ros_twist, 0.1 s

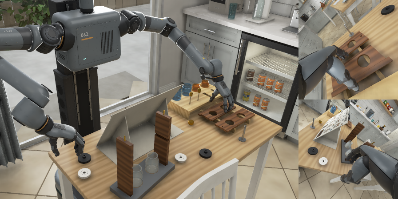R 458 -359 229, 0 0 -100, 31 95 0, 52, tips 17 12 124, 27 81 124, 6 81 125, -16 81 121. L 459 565 68, -10 0 -100, -100 1 10, 96, tips 17 11 123, 29 -104 124, 6 -105 125, -18 -105 121. Base. Camera 1259 -703 937, -64 58 -51, 66 75 3

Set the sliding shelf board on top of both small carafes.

right_twist: {linear: {x: -0.002, y: 0.001, z: -0.007}, angular: {x: 0.00, y: 0.01, z: -0.09}}
right_gripper: {position: 0.052}
right_thumb: {thumb_x: 0.000, thumb_y: 0.000, thumb_z: 0.000}
right_index: {index_x: 0.000, index_y: 0.000, index_z: 0.000}
right_middle: {middle_x: 0.000, middle_y: 0.000, middle_z: 0.000}
right_ring: {ring_x: 0.000, ring_y: 0.000, ring_z: 0.000}
left_twist: {linear: {x: 0.000, y: 0.000, z: 0.000}, angular: {x: 0.00, y: 0.00, z: 0.00}}
left_gripper: {position: 0.096}
left_thumb: {thumb_x: 0.000, thumb_y: 0.000, thumb_z: 0.000}
left_index: {index_x: 0.000, index_y: 0.000, index_z: 0.000}
left_middle: {middle_x: 0.000, middle_y: 0.000, middle_z: 0.000}
left_ring: {ring_x: 0.000, ring_y: 0.000, ring_z: 0.000}
cmd_vel: {linear: {x: 0.000, y: 0.000}, angular: {z: 0.00}}
